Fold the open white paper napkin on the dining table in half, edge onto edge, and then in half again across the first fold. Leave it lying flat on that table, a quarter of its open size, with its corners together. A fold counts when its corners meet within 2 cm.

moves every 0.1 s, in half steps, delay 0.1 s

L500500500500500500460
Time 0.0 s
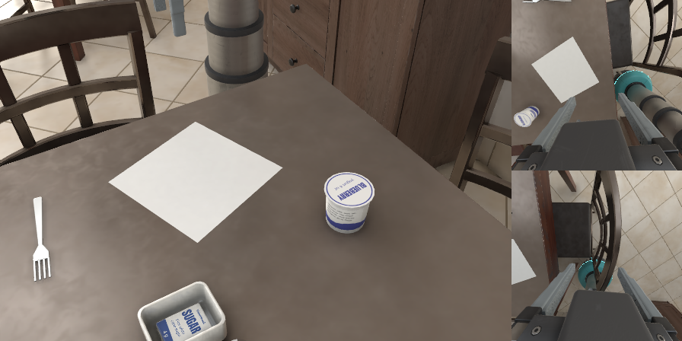C543 R396588485499600501455499589080e390517551 L467597435500600500455500589080e533545431

L510514482500494500460
L525538451500484500460
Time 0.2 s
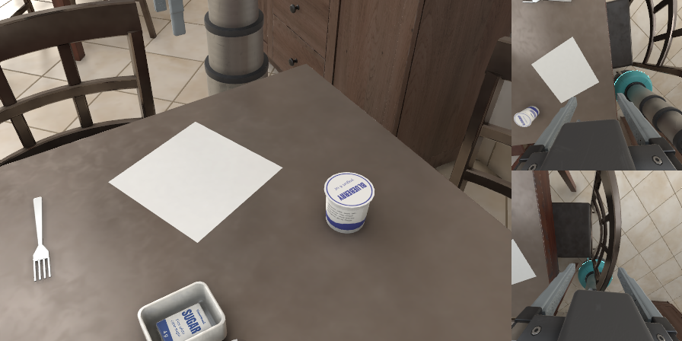C543 R396588485499600501455499589080e390517551 L468598434500600500453500588067e534546432

L537554432500478500460
L538556428500476500468
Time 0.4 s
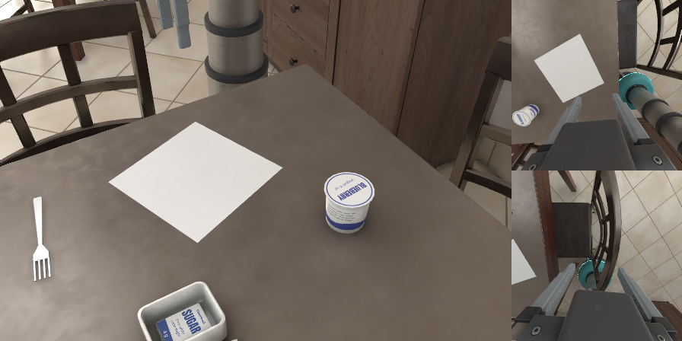C543 R396587485499600500455499589080e390517551 L472604426500600501446500584049e538550436

L538554430498476501500
L538556428498476501500
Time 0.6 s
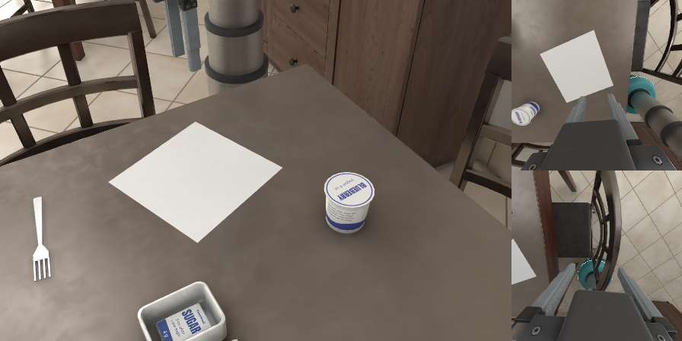C543 R396588485499600500455499589080e390517551 L476610418500600501438500579031e540553439

L538556428500476500500
L536556427498476499500
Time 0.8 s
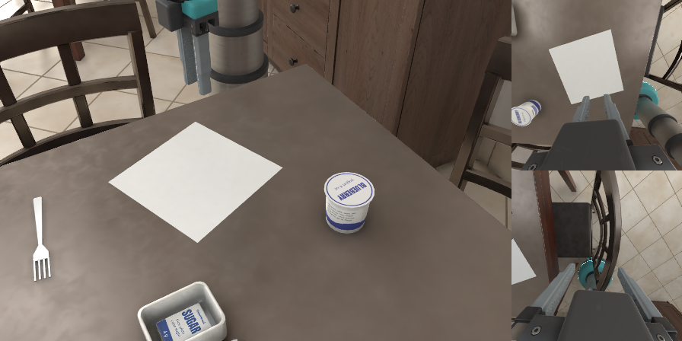C543 R396587485499600500455499589080e390517551 L480616411500600501432499573026e540554440

L536556427498478499500
L538556428498480499500
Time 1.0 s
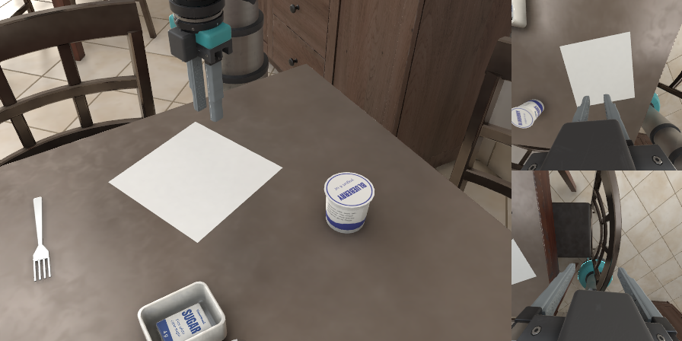C543 R396588485499600500455499589080e390517551 L485623403500600501426500567026e540556440

L534548437498486501500
L525536453
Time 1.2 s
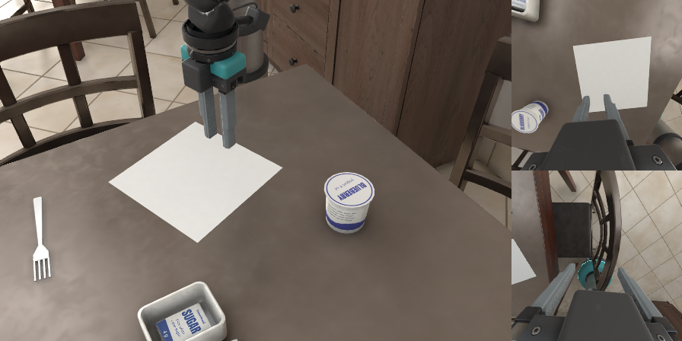C543 R396588485499600500455499589080e390517551 L489628396500600501422500562026e538557440

L514520473
L505506489
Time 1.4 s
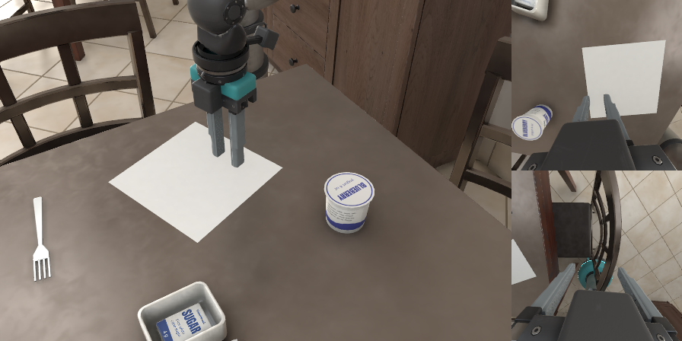C543 R396588485499600500455499589080e390517551 L490631393500600500422500562026e537557439

hold
hold
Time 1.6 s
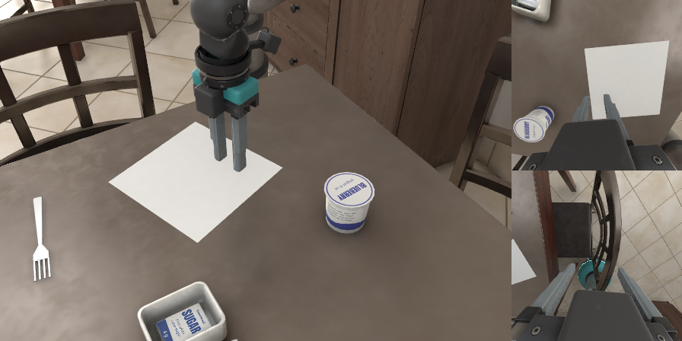C543 R396588485499600501455499589080e390517551 L491631392500600500422500562026e537557439

L506524495
L511548491
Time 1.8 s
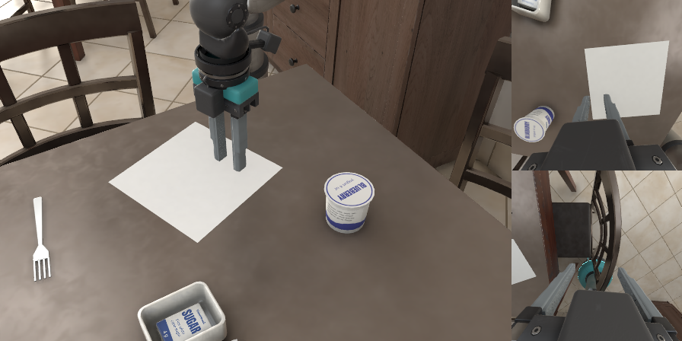C543 R396587485499600501455499589080e390517551 L491633392500600500422500562026e536558439

L511556493
L508554494
